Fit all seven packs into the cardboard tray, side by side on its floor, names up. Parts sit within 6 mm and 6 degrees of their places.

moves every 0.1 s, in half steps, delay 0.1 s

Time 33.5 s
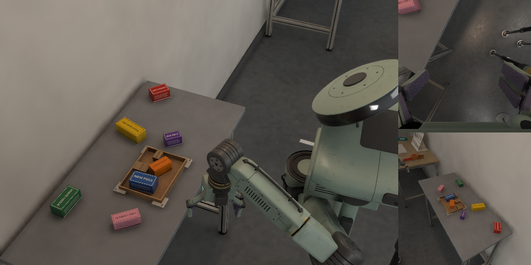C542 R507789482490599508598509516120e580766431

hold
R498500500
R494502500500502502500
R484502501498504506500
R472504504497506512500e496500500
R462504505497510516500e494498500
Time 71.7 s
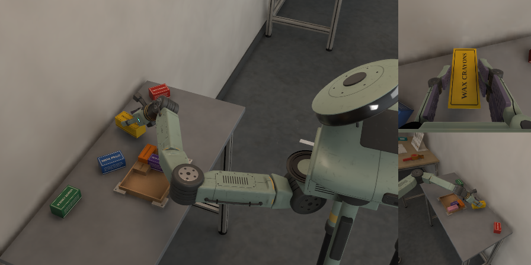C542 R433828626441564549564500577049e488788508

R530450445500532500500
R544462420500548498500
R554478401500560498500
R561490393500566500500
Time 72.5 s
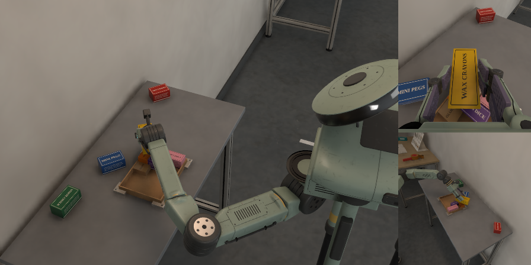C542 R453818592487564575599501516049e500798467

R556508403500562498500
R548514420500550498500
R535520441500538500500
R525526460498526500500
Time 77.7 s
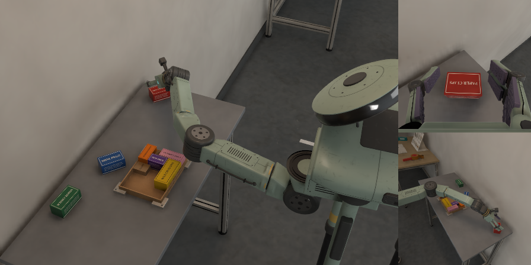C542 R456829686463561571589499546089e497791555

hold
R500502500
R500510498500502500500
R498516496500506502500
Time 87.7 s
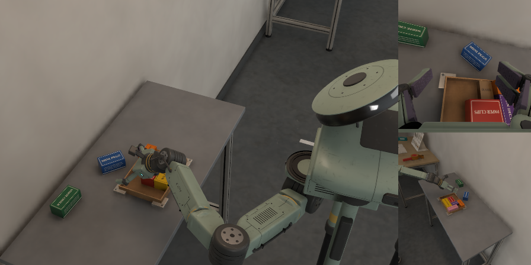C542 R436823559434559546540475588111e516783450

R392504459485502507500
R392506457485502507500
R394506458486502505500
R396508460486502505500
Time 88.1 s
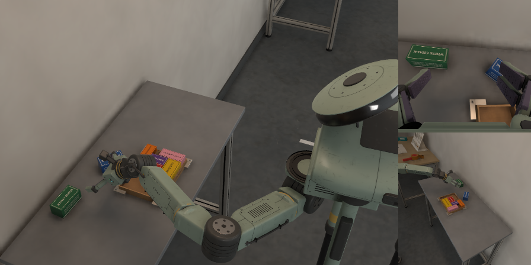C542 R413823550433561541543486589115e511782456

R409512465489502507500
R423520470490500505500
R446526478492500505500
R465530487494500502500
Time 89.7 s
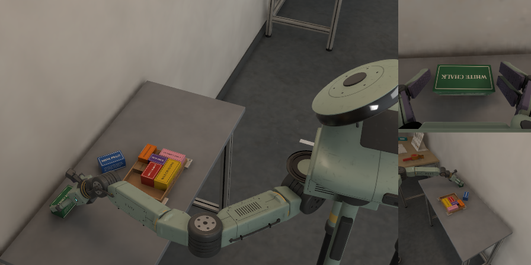C542 R384837539430563535545500589115e501793466

hold
R500500500500500500486
hold
hold
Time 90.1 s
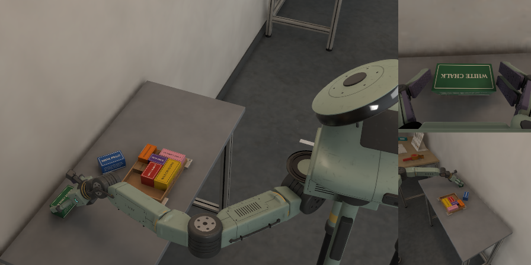C542 R384838539430562535545500589112e501793466

hold
R500498500500500500491
R500484500
R500468500
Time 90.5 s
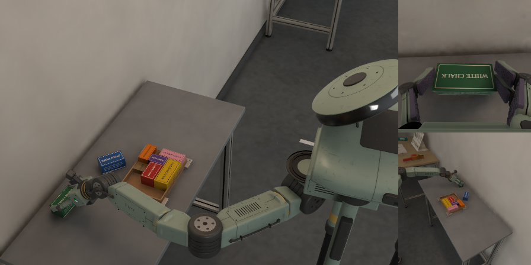C542 R384838539430563535545500589102e501793466

R502462500
R502466500
R500480500
hold
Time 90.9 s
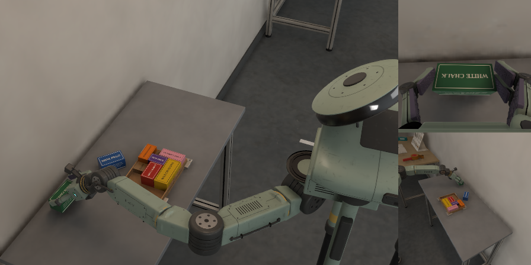C542 R384830539430562535545500589102e502790466

hold
R512474503500508500500
R527452506500518500500
R553450508500532500500
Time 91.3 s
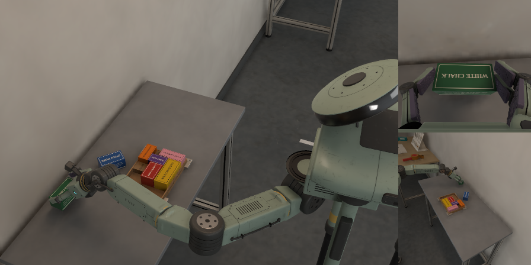C542 R386827540432562538548500587102e502789465

R577464514500548500500
R594476516500560500500
R600488518500564498500
R604494520500566498500
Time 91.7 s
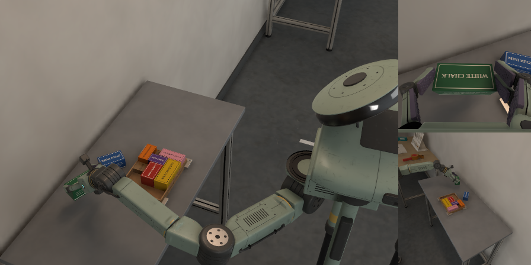C542 R403819543449563559576501564102e508793457

R604498520502566500500
R602500518502564500500
R606502519500566498500
R606502519500566498500
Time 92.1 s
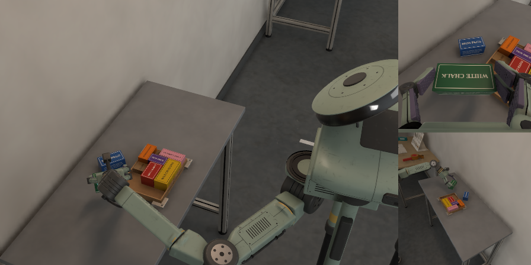C542 R423819546478562575596501528102e510803453

R602504518500566498500
R591510515500558498500
R579514512500550498500
R563520509500540498500
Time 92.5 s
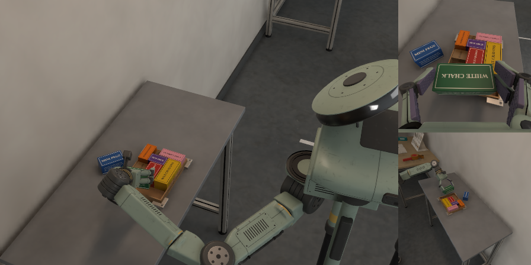C542 R447820550517563576597501477102e508808456

R543524507500528498500
R524518504500516498500
hold
hold
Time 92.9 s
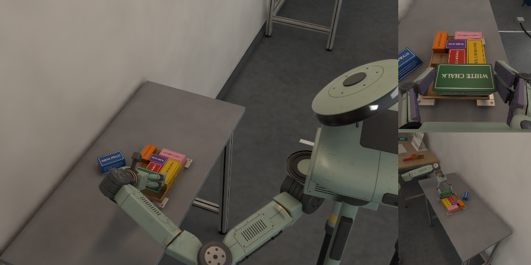C542 R455824551531562572592500460102e507812458

R500500500
R500502500
R502506500
R504510500
R504514500
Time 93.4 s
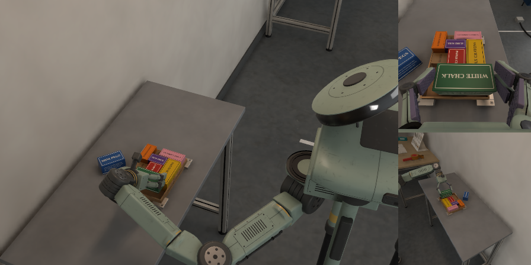C542 R455825551531562572592500460102e507812458

R502518500
R500524500
R500526500
R500526500
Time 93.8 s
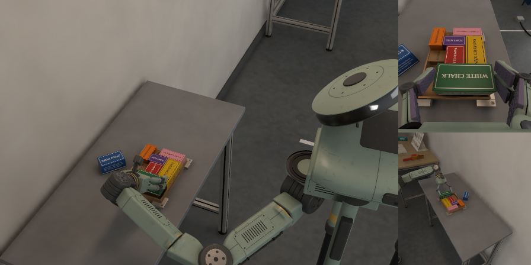C542 R455829552531562572592500460102e508814458

R500522500
R502522500
R502522498
R502518498
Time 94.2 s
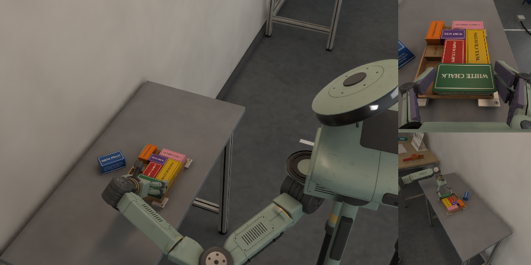C542 R455834552531562572592500460102e508817457

R500510498
R500504500
hold
hold
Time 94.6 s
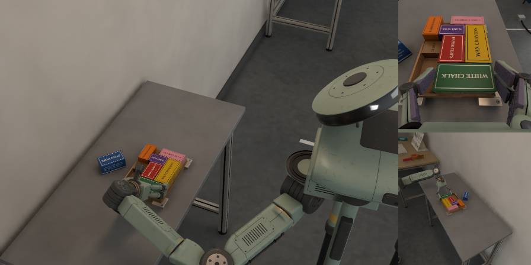C542 R456837551531562572592500460102e509819457

R500502500500500500514
R500502500500500500509
hold
hold
hold
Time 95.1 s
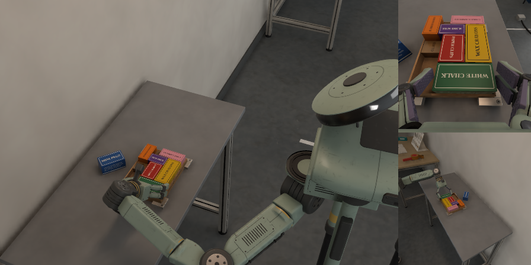C542 R455837551531562572592500460111e509819457

hold
R500486500
R500462502
R483450515498490502491
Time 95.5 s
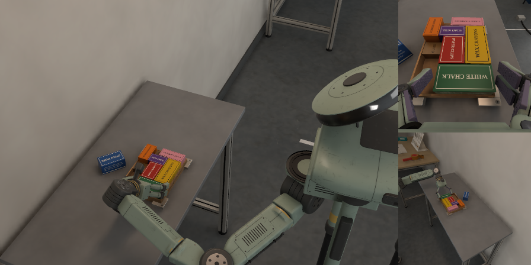C542 R456835551531562572592500460111e509818457

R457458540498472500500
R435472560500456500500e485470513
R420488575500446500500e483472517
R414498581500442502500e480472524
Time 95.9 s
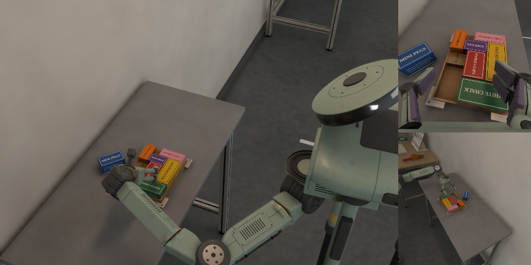C542 R445827561513563576599500483102e506812459

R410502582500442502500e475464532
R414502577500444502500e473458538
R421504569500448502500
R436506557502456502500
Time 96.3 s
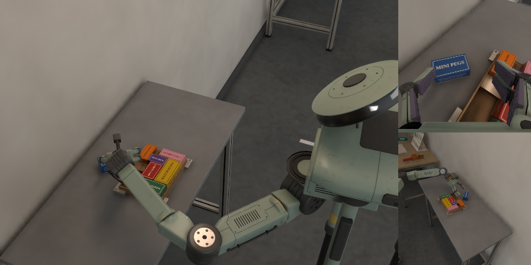C542 R426827578482564575597500523102e500804467

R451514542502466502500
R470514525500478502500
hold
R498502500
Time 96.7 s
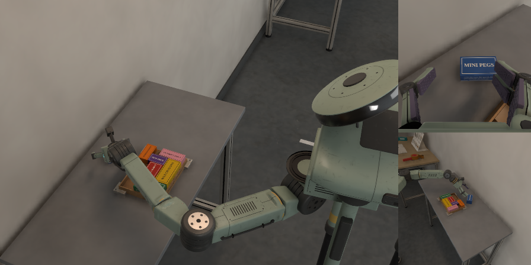C542 R417829586467564570590500543102e496798474

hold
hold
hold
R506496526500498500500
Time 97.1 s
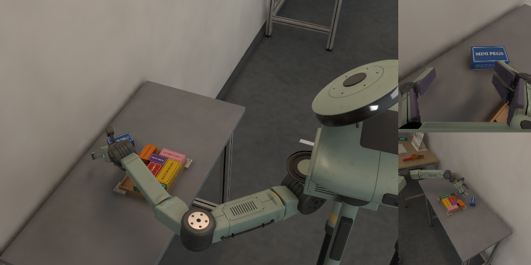C542 R417830586466563569590500544102e496797474

R514492553
R523494584500498500500
R524500594500496500500
R521504583502496500500
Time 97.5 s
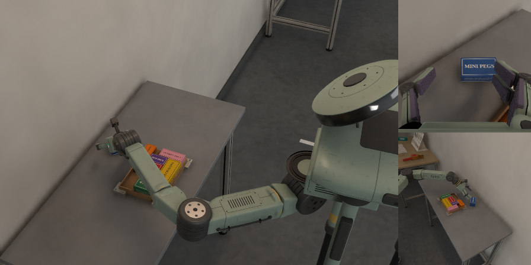C542 R421829599465563569589500545102e494794480

R517508557
R508506527500498502500
hold
hold
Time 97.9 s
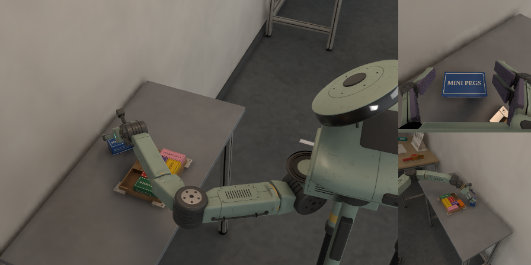C542 R423830610463563568588500547102e491791489

hold
R500516500
R500530498
R500536498502502498500
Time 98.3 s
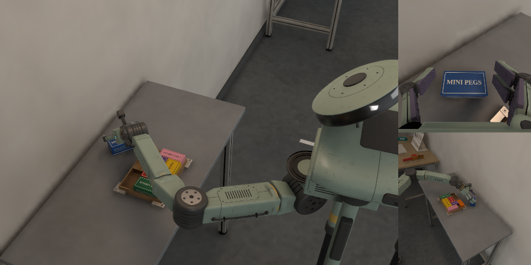C542 R423832610464563569588500547102e491792489

R498530498
R498520500
R500506500
hold
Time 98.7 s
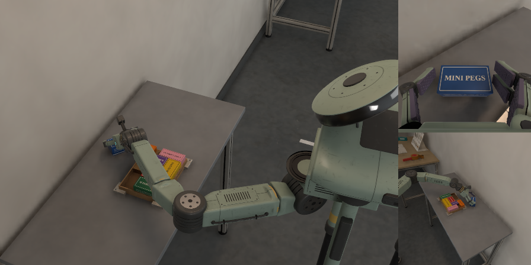C542 R423837609465563569589499546102e491796489

R500500500500500500486
R500500500
hold
hold
hold
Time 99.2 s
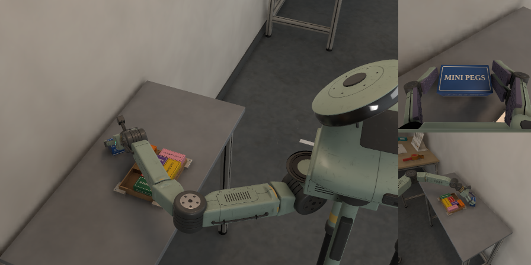C542 R423837609465563569589499546091e491796489

hold
R500496500500500500490
R500484500500500500490
R500470500500500500490
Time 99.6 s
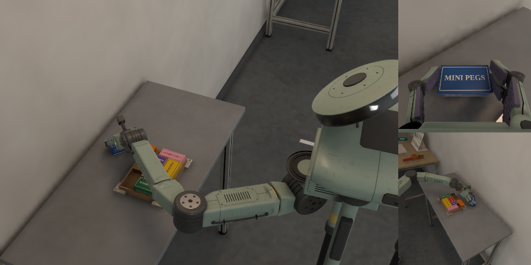C542 R423837609465563569589499546089e491796489

R500464500
R500468500
R500480502
hold
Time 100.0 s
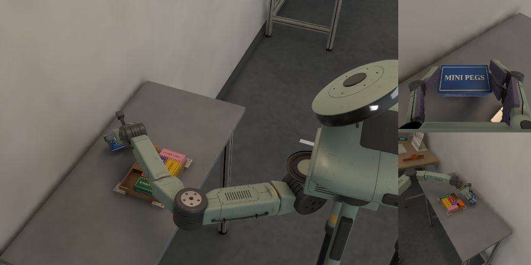C542 R423830609465563569589499546087e491793489

R500500500500500502504
hold
hold
hold
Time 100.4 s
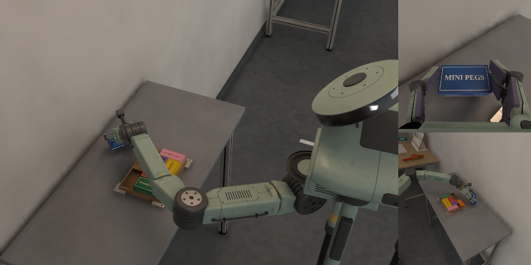C542 R423830609464563569589500546087e491792489

R503478490500496500500
R508458477500490500500
R516454451500480498500
R522466428500470498500
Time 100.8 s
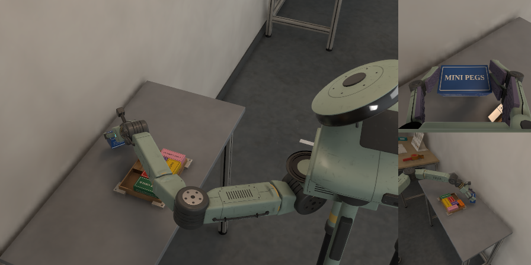C542 R424825607462562568587500549087e492788487

R529478407500462500500
R532488399500458500500
R534498395500454498500e544478430
R532504397500456498500e533512437
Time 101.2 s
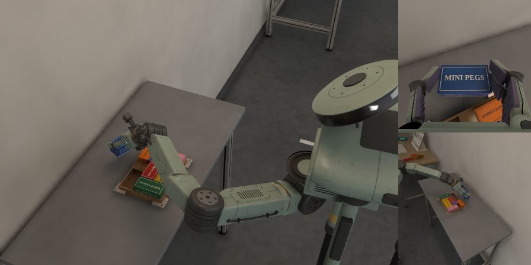C542 R430820588445562556571500571087e502774472

R527508410498462500500e530510447
R522508428498468500500
R518514446500476500500
R511520461500484498500
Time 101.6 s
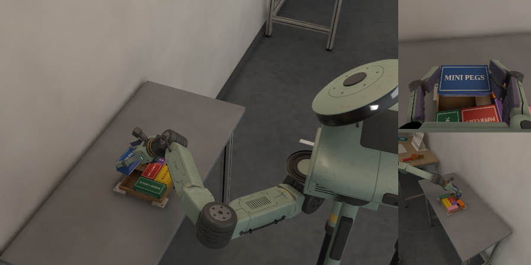C542 R436821571433562540550500586087e509775461

R504514480500490498500
hold
hold
R500500500
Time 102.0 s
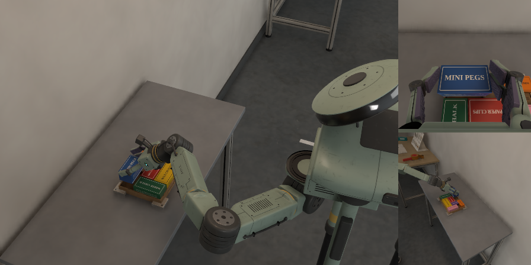C542 R438824564429563532540499591087e510776459

R500502500
R500506500498502500500
R500512500
R500516500500502502500
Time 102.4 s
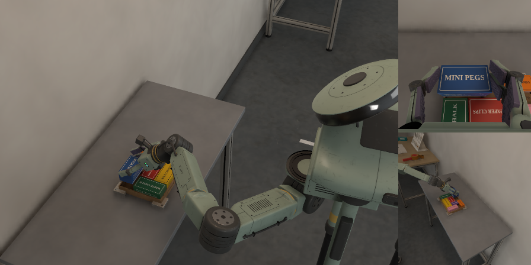C542 R438824564429563532541500591087e510777459

R502520500
R502522500
R502524500
R500526500
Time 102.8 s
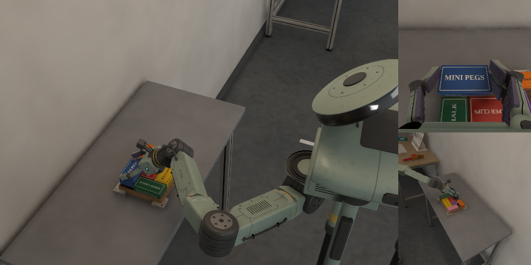C542 R438829564429562533542500591087e510780458

R500526500e496508502
R500524500e496506504
R500520500e496510502
R500516498e498514498
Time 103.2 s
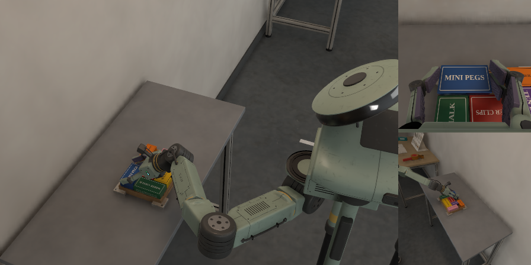C542 R438835564429562533542500591087e509782458

R500512498
hold
hold
R500504500498500500514
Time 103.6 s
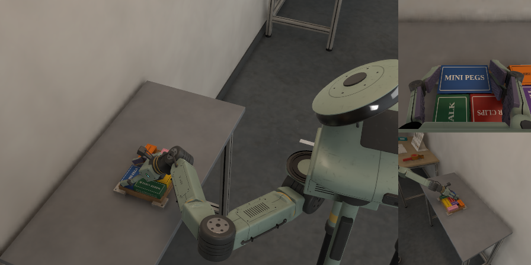C542 R438836564429562533542499591087e508784458

R500504500498500500511
hold
R502500500
R502496500
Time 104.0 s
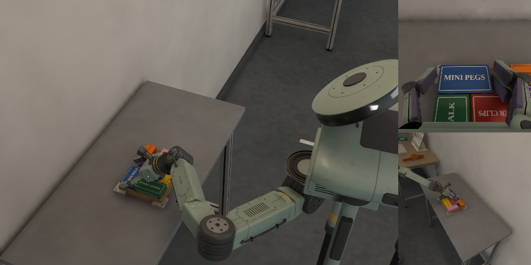C542 R438837564429562533542500591098e508784458

R504478502500500498500
R508456503498500498522
R516438505498500496500
R525430508497500492500
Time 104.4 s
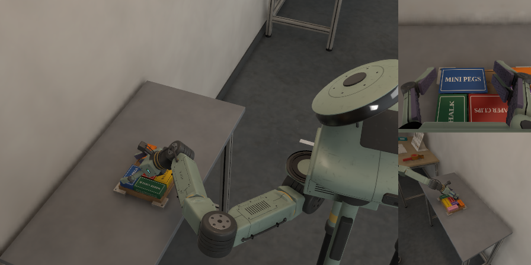C542 R439832564429563532542500591100e509781459

R533422511495500490500e507462509
R537422513493500491500e501474512
R531436510495500490500
R523454508497500492500e499486510
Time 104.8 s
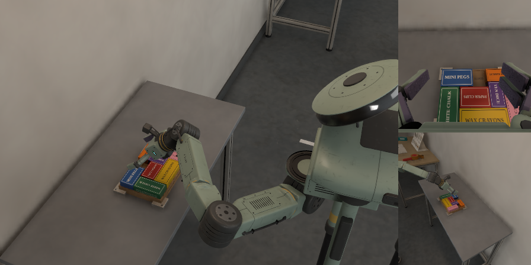C542 R447814566434569530542501591120e511773460

R512476503498500496500e495500508
hold
hold
hold
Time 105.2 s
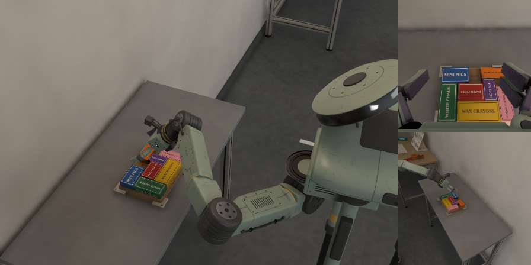C542 R449809567436571529542501591120e510771462

hold
hold
hold
hold
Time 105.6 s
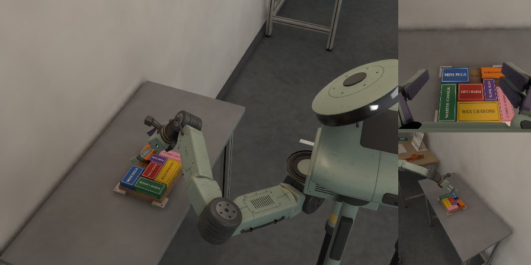C542 R449809567436571529542501591120e510771462

hold
hold
hold
hold
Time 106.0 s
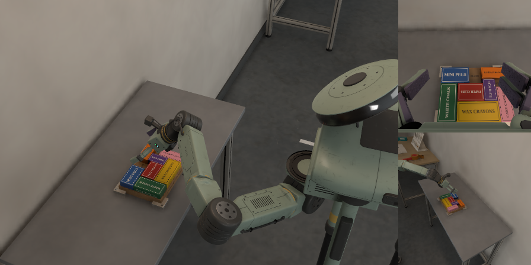C542 R449809567436571529542501591120e510771462

done
